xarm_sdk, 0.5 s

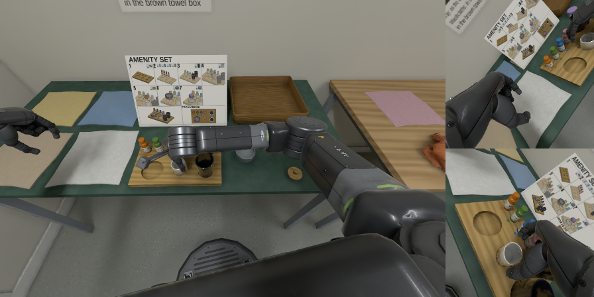R 431 76 84, 0 -1 -100, 93 38 0, 75, tips 15 2 125, 23 92 126, 6 91 126, -10 40 66, -21 39 60. L 468 409 223, 0 0 -100, -82 57 0, 27, tips 15 -18 124, 16 -76 125, 6 -43 74, -10 -40 66, -21 -39 60. Base. Head -12 52. Camera 74 -13 593, 59 -13 -80, -21 -98 1
right.set_servo_cartesian([431.0, 75.9, 83.8, -179.7, 0.2, 112.1])
right.set_gripper_position(665)
right.move_thumb(14.7, 1.5, 124.6)
right.move_index(23.4, 91.8, 125.7)
right.move_middle(6.4, 91.4, 125.9)
right.move_ring(-9.8, 40.4, 66.0)
right.move_little(-21.0, 38.7, 59.8)
left.set_servo_cartesian([467.5, 409.2, 222.9, -179.8, 0.1, -124.5])
left.set_gripper_position(238)
left.move_thumb(15.4, -17.7, 124.1)
left.move_index(15.6, -76.1, 125.4)
left.move_middle(6.3, -43.1, 74.1)
left.move_ring(-9.7, -40.0, 65.8)
left.move_little(-21.0, -38.9, 59.7)
base.move(0.0, 0.0, 0.0)
head.move(-12.0, 52.1)

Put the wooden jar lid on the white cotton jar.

right.set_servo_cartesian([420.3, 30.8, 148.7, -179.9, 0.1, 109.9])
right.move_thumb(14.8, 1.6, 124.6)
right.move_middle(6.4, 91.6, 125.9)
right.move_ring(-9.8, 40.5, 66.0)
right.move_little(-20.7, 38.6, 59.8)
left.set_servo_cartesian([467.5, 409.5, 222.8, -179.8, 0.1, -124.5])
left.set_gripper_position(237)
left.move_thumb(15.5, -18.1, 124.1)
left.move_middle(6.3, -43.1, 74.2)
left.move_ring(-9.8, -40.0, 65.8)
left.move_little(-20.8, -38.8, 59.7)
base.move(0.2, 0.0, 0.0)
